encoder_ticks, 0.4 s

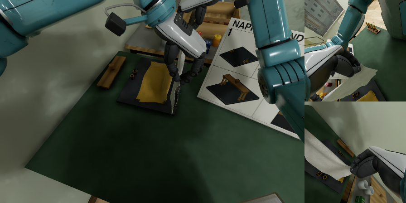R joints 78 28 -20 81 66 -99 -33, 622 -227 235, 15 -2 -99, 50 86 6, 0, tips 17 42 122, 22 55 125, 4 52 124. L joints 109 0 -78 77 116 -73 -40, 417 -136 234, 3 -1 -100, 45 89 0, 0, tips 17 -41 122, 21 -55 124, 4 -53 124. Torso joints 225. Base. Head -12 52. Camera 176 -16 472, 61 -13 -78, -21 -98 0
2930,2361,1817,2965,2795,925,1670,0,17,42,122,22,55,125,4,52,124,3284,2047,1156,2925,3371,1219,1593,0,17,-41,122,21,-55,124,4,-53,124,225,0,0,2048,1910,2637

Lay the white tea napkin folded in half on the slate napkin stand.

2916,2349,1800,2878,2702,1062,1628,1,17,52,118,21,46,121,4,50,123,3282,1961,1086,2665,3453,1183,1350,0,17,-51,119,20,-46,121,4,-49,123,226,0,0,2048,1910,2637
